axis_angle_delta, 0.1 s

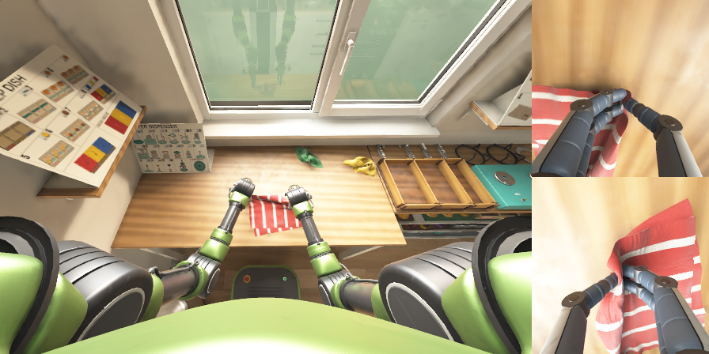R 484 -140 814, -2 0 -100, -99 11 2, 1, tips 0 -8 145, 12 8 146, -12 10 146. L 522 97 815, -2 0 -100, 99 10 -2, 0, tips 0 11 145, 12 -1 145, -12 0 146. Base. Head 0 58. Camera 102 0 1708, 53 0 -85, 0 -100 0

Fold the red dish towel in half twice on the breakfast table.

right position: 3.0 -0.2 -0.6; rotation: -0.93 -0.36 -0.04 0.2; gripper: 0.0; thumb: 0.0 2.9 -1.9; index: 0.0 -2.4 -1.2; middle: 0.0 -2.2 -1.1
left position: 3.2 0.0 -0.7; rotation: 0.58 -0.80 0.16 0.3; thumb: 0.0 -2.7 -1.6; index: 0.0 2.0 -1.2; middle: 0.0 2.3 -1.3
base: 0.0 0.0 0.0
